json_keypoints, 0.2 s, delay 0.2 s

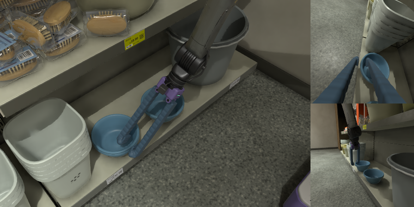R 805 433 246, 17 56 -81, 98 1 21, 40. Camera 273 780 1200, 49 -44 -75, -68 -74 -1
{"arm": {"points": [784.6, 365.4, 343.7, 775.2, 432.5, 240.1, 833.9, 433.2, 252.7]}}

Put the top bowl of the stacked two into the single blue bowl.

{"arm": {"points": [784.8, 366.6, 340.8, 776.2, 433.6, 237.2, 834.9, 434.2, 250.1]}}
